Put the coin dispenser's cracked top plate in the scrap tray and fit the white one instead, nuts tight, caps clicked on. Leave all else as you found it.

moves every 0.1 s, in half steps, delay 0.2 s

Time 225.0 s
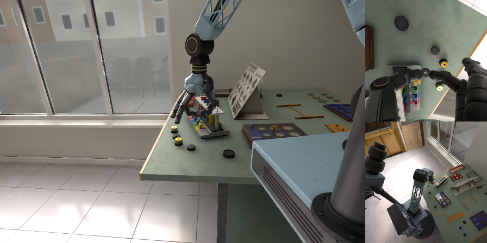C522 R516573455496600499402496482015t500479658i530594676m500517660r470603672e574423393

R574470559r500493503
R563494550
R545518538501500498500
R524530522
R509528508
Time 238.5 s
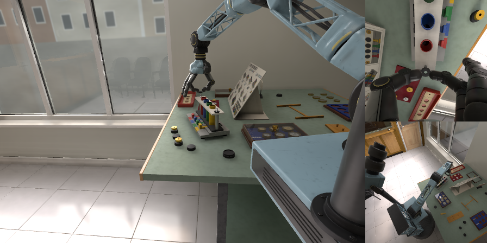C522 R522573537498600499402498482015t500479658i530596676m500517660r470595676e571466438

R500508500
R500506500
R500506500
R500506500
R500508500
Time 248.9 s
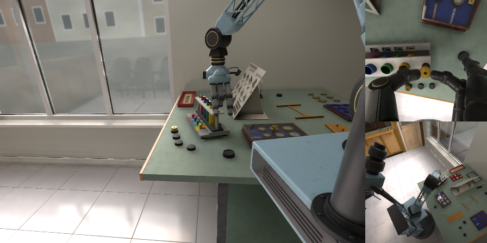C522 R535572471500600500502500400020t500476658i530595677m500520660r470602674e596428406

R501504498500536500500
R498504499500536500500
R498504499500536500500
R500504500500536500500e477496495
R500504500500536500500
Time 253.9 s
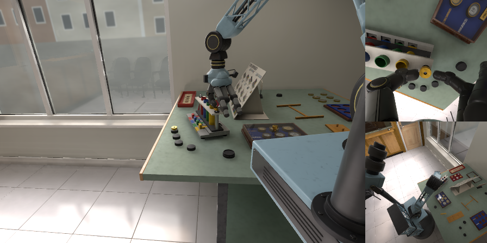C522 R535575470501600500537500407030t500472658i530624657m500526660r470624657e600431410

Rt500502500m500498500
R500500500499502502500t500505500m500495500
R500500500499504502500m500495500
R502502501500504500500t500504500m500495500
R500502500498504499500t500499500m500495500
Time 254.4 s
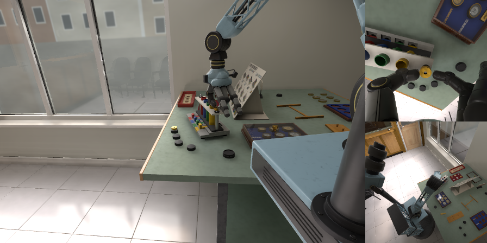C522 R535575470500600500536500407024t500475658i530624657m500523660r470625657e601431410

R501500498498510499500t500499499m500498499
R500502500500542500500t500502498i500497503m500495497r500497503
R497502501500574500500i500493506r500493506
R497500501500590500500t500504499i500493506m500495498r500493506e455484478
R497500501500594500500i500495504r500493506
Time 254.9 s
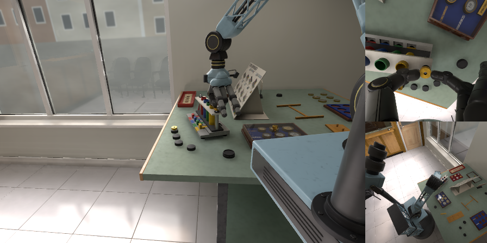C522 R535575470500600499513499401022t500475658i530623658m500520660r470623658e597430409

R497500501501594498500t500503499i500495504r500494505
R497502501501594498500r500496503
R497502501500592500500i500496502r500500499
R499500502500592500500i500498501r500501499
R499500502500592500500i500498501r500498501
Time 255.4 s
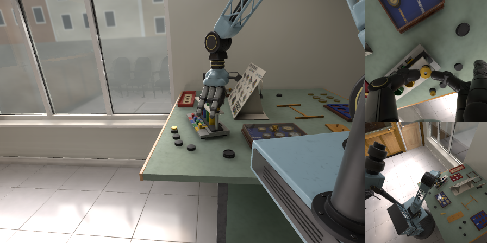C522 R535575470500600499425499434022t500475658i530614666m500520660r470614666e586427403

R499502502500592500500i500498502r500496503
R499502502500594500500
R499502502500594500500
R501502503500592500500t500504498i500498501m500493497r500496502
R502502501500586500500
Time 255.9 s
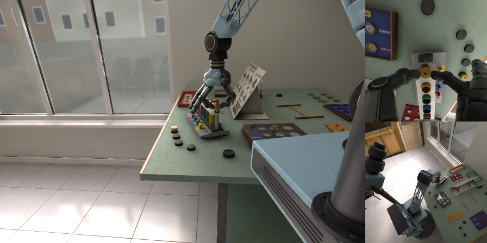C522 R535575471499600500401499517022t500475658i530611668m500520660r470611668e577425399

R502500501500552500500t500505498i500497502m500492497r500494503
R500500500500518500500i500495503m500491496r500494504
Rt500506498i500494504m500490496r500494504
Rt500507497i500494503r500493504
R502502501500498500500t500505498i500497502m500492497r500496502
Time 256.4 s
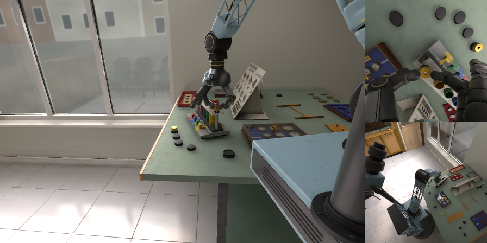C522 R535575471499600500417499556022t500475658i530606671m500520660r470603672e573425397

R502502501500496500500t500502499i500501499m500497499r500501499
R502502501500486500500t500499500i500504498m500501500r500504498
R502502501500454500500r500504498
R500502500500424500500t500498500m500502500
R500500500500410500500t500498500
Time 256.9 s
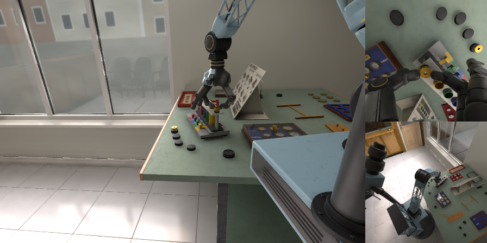C522 R535575471499600500412499548022t500475658i530605671m500520660r470602673e575425398

R501500498500406500500t500496500m500503500
R501500498500406500500i500501499m500503500r500502499
R501500498500406500500t500499500i500509494m500503500r500511493
R501500498500408500500i500513491r500516489
R501500498500408500500t500501500i500513490r500515489
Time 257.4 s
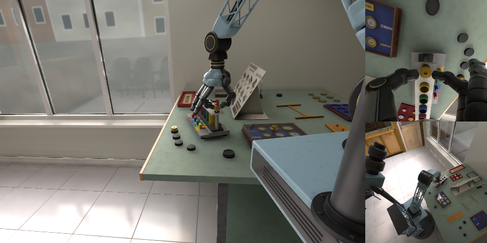C522 R535575471500600500407499464029t500471658i530607670m500524660r470605672e584426402

R501498498500408500500i500508493r500511492
R500498500500408500500i500505496r500506495
R502500501500408500500r500503497e531510515
R503500499500408500500r500502498
R501500498499408502500i500505496
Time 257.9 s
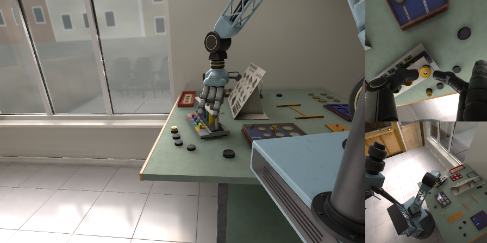C522 R535575470500600500470500405030t500472658i530620662m500525660r470623658e593429407

R500500500499414502500
R502500501500446500500
R500500500i500501499
hold
hold
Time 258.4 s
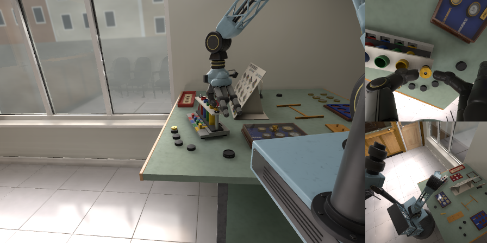C522 R535575470501600500538500407030t500472658i530625657m500525660r470625657e600431410

hold
hold
Rt500504500m500496500
R500500500500502500500t500505500m500495500
R500500500500504500500m500495500
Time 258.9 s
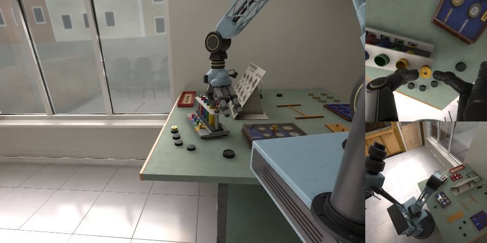C522 R535575470501600500537500407028t500473658i530625657m500525660r470625657e600431410

Rt500500501m500495500
R501500498500502500500t500499500m500499500
R501500498500510500500t500501498i500498502m500495497r500498502
R500500500500542500500t500503498i500495505r500494505
R497500501500576500500t500504498i500494505m500495498r500493506
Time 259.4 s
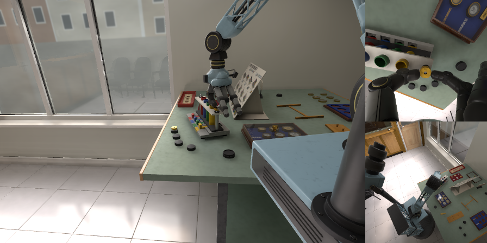C522 R535575470501600500532500405022t500474658i530624657m500520660r470624657e600431410

R499500502500592500500i500495504r500492506
R499500502500592500500i500495504r500492506
R499500502500592500500t500505498i500494505m500494498r500492506
R499502502500594500500i500493505m500493497r500492505
R499502502500592500500t500505498m500492497r500492505
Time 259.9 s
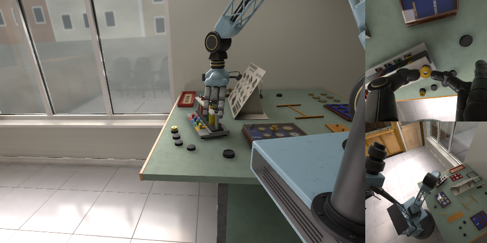C522 R535575470500600499445499416022t500475658i530615665m500520660r470612667e591428405

R499502502500592500500t500506498m500491497r500493504
R500502500500592500500t500506497i500494503m500490496r500492504
R500502500501592498500i500492505r500492504
R499502502501592498500i500492505r500493504
R501502503500592500500i500492504r500495503
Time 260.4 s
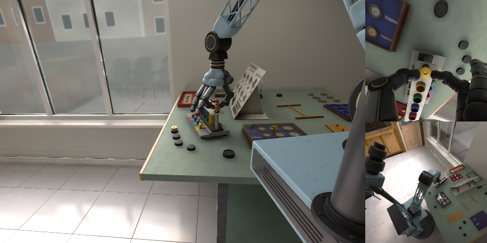C522 R535575471499600500402499481022t500475658i530606670m500520660r470601673e581426401

R502502501500594500500
R502502501500586500500
R502502501500552500500t500507497i500496502r500498501
R500502500500518500500
hold
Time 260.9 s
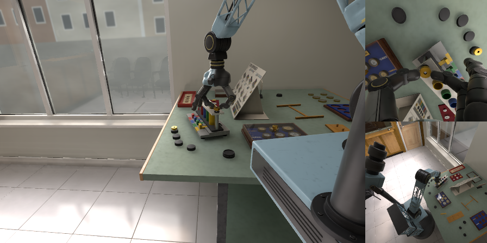C522 R535575471499600500416499554022t500475658i530598675m500520660r470596676e574425397

hold
R500502500500494500500t500505498m500493497
R500502500500486500500t500502499m500497499
R501502498500454500500t500499500i500501500m500501500e508502505
R501502498500422500500
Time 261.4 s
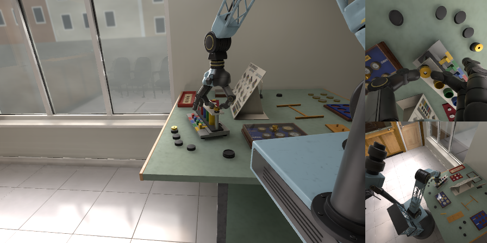C522 R535575471499600500415499552022t500475658i530595676m500520660r470595676e574425397

R501502498500406500500t500498500
R501502498500404500500m500502500
R501500498500406500500t500496500i500499500m500504500
R501500498500408500500t500498500m500504500
R501500498500408500500i500508496m500504500r500509496
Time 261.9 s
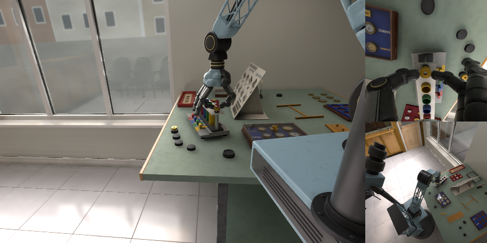C522 R535576471500600500404500472026t500473658i530596676m500522660r470595676e582426401

R500500500500406500500i500517491m500502500r500517491
R500500500500406500500i500522486r500521487
R500500500500408500500t500501500i500518487r500518487
R503500499500408500500r500512491
R503498499500408500500i500507494r500508493
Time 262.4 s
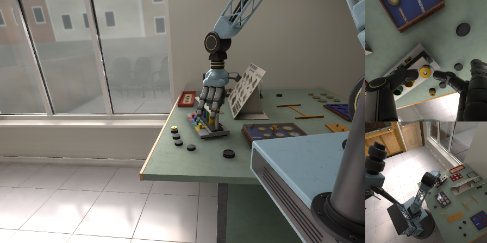C522 R535576470500600500462500408031t500471658i530616664m500526660r470616664e591428406

R503498499500408500500i500505496
R500500500500414500500r500502498
R500502500500446500500r500503497
Rr500503497
Rr500505496
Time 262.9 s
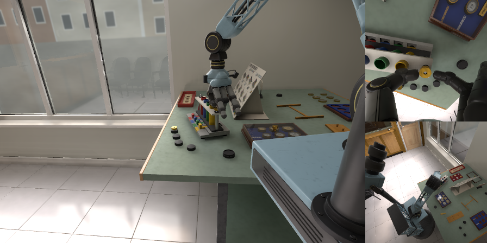C522 R535575470501600500537500407030t500472658i530625657m500526660r470620661e600431410

Rr500503497
Rt500502500m500498500r500505495
R500500500499502502500t500505500m500495500
hold
R502500501500504500500t500501500m500495500
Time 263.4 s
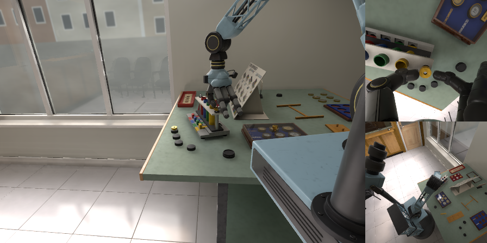C522 R535575470500600500536500407025t500474658i530625657m500523660r470619662e601431410

Rt500498500m500495500
R503502499500504500500t500500499m500498499
R502502501500510500500t500503499i500498502m500496498r500503497
R500502500500542500500t500503499i500495504m500497498r500501499
R500500500500576500500t500504499i500494505m500496498r500499500e461486483
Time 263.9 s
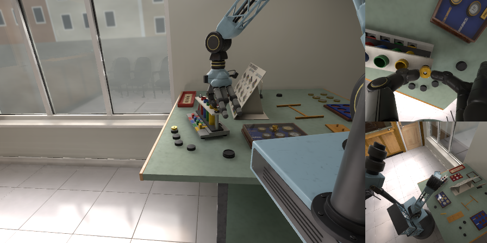C522 R535576470500600500532500405022t500474658i530624657m500520660r470619662e600431410

R498500499500590500500i500495504
R497500501500592500500i500494505m500496499r500501499
R498500499500592500500i500494504
R497502501500594500500i500495504m500495499r500503498
R497502501500594500500t500505498i500496503m500494498r500502499
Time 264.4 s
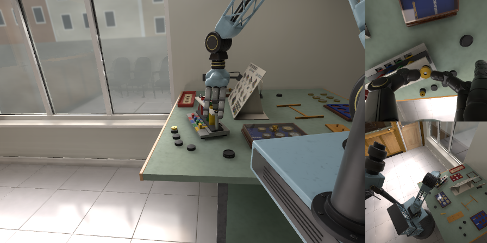C522 R535575470500600500445500416021t500475658i530614666m500520659r470613667e590427405

R497502501500592500500i500494504m500493498r500501499
R499502502500592500500t500506498i500496503m500492497r500498501
R499502502500592500500i500496503r500496502
R499502502500592500500t500507497i500496503m500491496r500493504
R499502502500592500500i500498501r500492505
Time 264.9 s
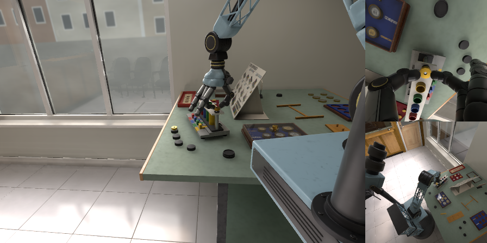C522 R535575471499600500402499481021t500476658i530609669m500520660r470611667e581426400

R501502503500592500500t500506497i500501499r500492505
R502502501500586500500i500501499r500492505
R502502501500554500500i500497501r500494503
hold
Ri500495503r500498501
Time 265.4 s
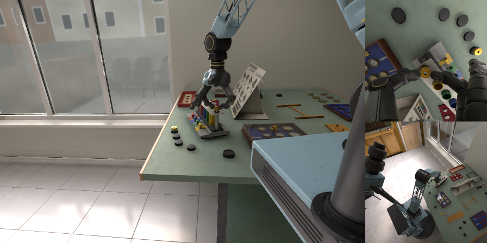C522 R535575471499600500417499556021t500476658i530605671m500520660r470599675e574425397

Ri500493503r500497501
Rt500505498i500495502m500493497
R502502501500496500500t500502499i500501499m500497499r500499500
R502502501500486500500t500499500i500505497m500501500r500502499
R501502498500454500500i500505498
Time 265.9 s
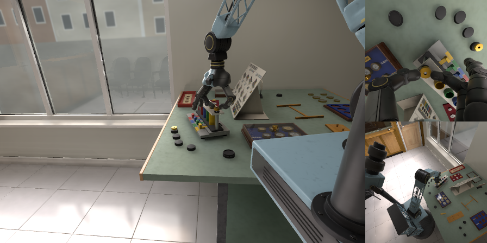C522 R535575471499600500416499555021t500476658i530599674m500520660r470596676e574425397

R501502498500422500500t500498500m500501500
R502500501500408500500t500498500m500501500
R500500500500406500500t500496500m500503500r500501500
R501502498500406500500t500497500m500504500
R501500498500406500500t500498500i500506496r500509495e526506514
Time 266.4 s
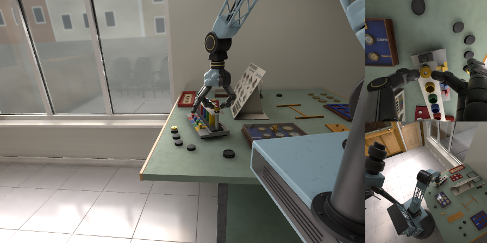C522 R535576471499600500400499490025t500473658i530604672m500522660r470598675e580426400

R500500500500408500500i500513491r500516490
R500500500500408500500t500501500i500515490r500519487
R503500499500406500500i500513490r500516489
R503500499500406500500i500508493r500511492
R501500498500408500500i500505496r500506495
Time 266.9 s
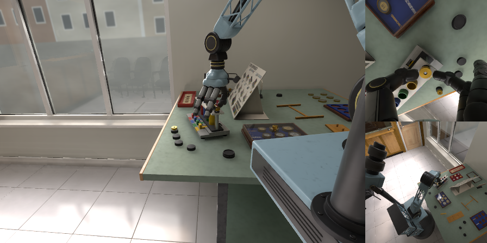C522 R535576471500600500454500411029t500472658i530620661m500525660r470620661e589427405

R500500500500408500500i500503497
R500500500500408500500r500501498
R502500501500414500500r500504496
R502500501500448500500i500501499r500503497
R500500500500484500500r500503497
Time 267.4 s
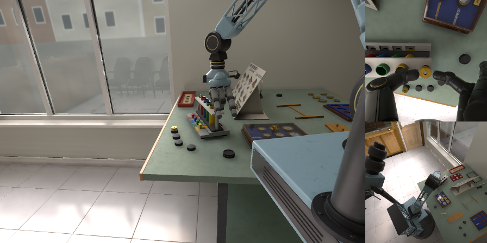C522 R535576470501600500530500405029t500473658i530624657m500525660r470621661e599431410

Rr500503497
Rr500503497
Rt500502500m500499500r500505495
Rt500505500m500495500
R501500498499502502500
R501500498499504502500t500504500m500495500
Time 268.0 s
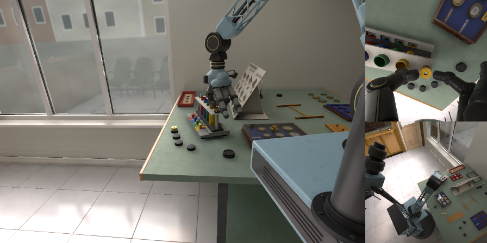C522 R535576470501600500537500407026t500474658i530624657m500524660r470619662e600431410

R501500498500504500500t500498500m500495500
Rt500500499m500499499r500505495
R500500500500510500500t500502498i500497503m500496497r500503497
R500500500500542500500i500495504m500497498r500501499
R498500499500576500500t500504499i500494505m500496499r500499500
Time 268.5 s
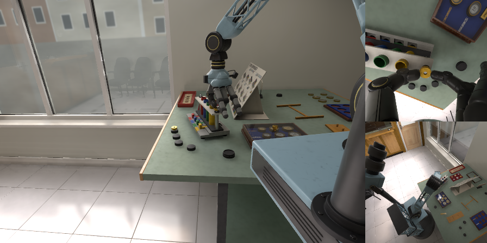C522 R535576470500600500534500406022t500475658i530624657m500520660r470619662e600431410

R498500499500590500500i500493506m500495499
R498500499500592500500i500493505m500495498r500499500
R498502499500594500500t500505498i500492506m500493498r500501500
R499502502500594500500t500506498i500492505m500493497r500501499
R499502502500592500500i500492505m500492497r500500499
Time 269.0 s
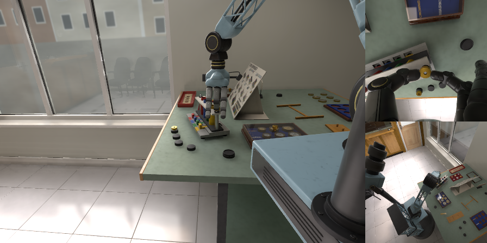C522 R535576470500600500453500412021t500475658i530614666m500520660r470612668e591428405

R499502502498592499500t500507497i500492505m500491496r500496503
R500502500500592500500i500492505r500492505
R500502500500592500500i500492504r500492505
R500502500500592500500i500492504r500496502
R500502500500594500500i500494503r500496502
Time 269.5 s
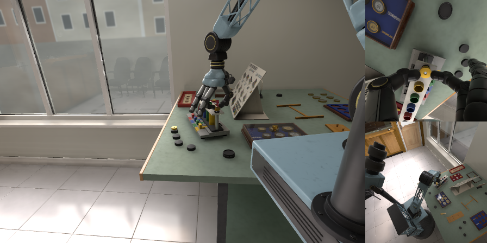C522 R535576471499600500404499472021t500475658i530603672m500520660r470607671e581426401

R500502500500594500500i500496502r500495502
R500502500500586500500e463498484
R500502500500552500500r500495502
Rr500495502
R501502498500502500500
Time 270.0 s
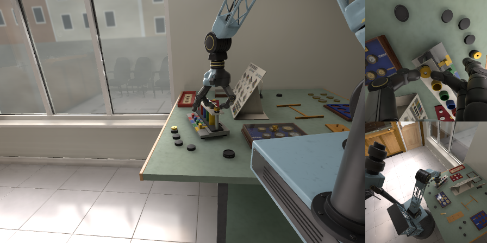C522 R535576471499600500415499553021t500475658i530595676m500520660r470599674e573425397

hold
hold
R500500500500500500500
hold
hold
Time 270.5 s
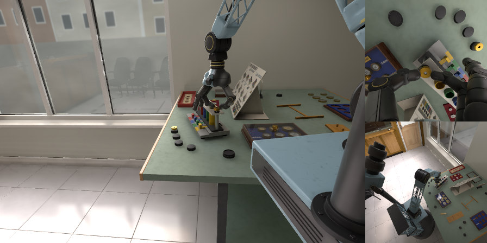C522 R535576471499600500417499556021t500475658i530595676m500520660r470595676e573425397

hold
R500500500500494500500t500506497m500492496
R500502500500484500500t500502499m500496499
R498502499500454500500t500499500m500501500
R498502499500424500500
R501502498500408500500t500499500m500502500
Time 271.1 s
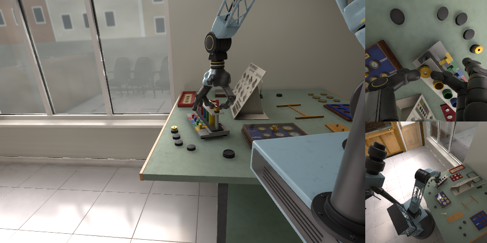C522 R535576471499600500406499534021t500475658i530595676m500520660r470595676e574425398

R501500498500406500500t500499500m500502500
R501500498500406500500t500497500m500503500
R501502498500406500500t500496500m500503500
R503502499500408500500t500498500i500512494m500503500r500512494
R500500500500408500500i500520489r500517491
